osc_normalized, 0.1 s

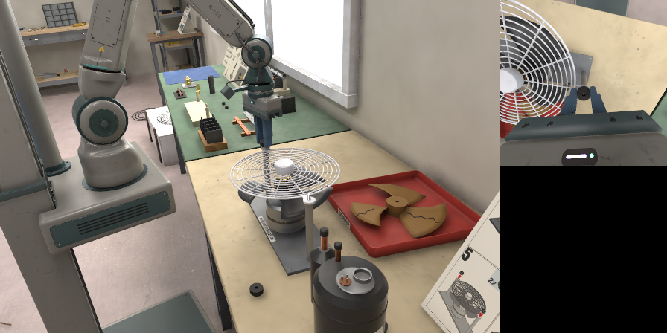R 417 -161 175, 0 0 -100, -4 100 0, 24. Camera -35 -970 560, 40 80 -44, 87 -48 -8

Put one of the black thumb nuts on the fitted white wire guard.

[0.002, -0.002, 0.000, 0.000, 0.000, 0.000, 0.30]
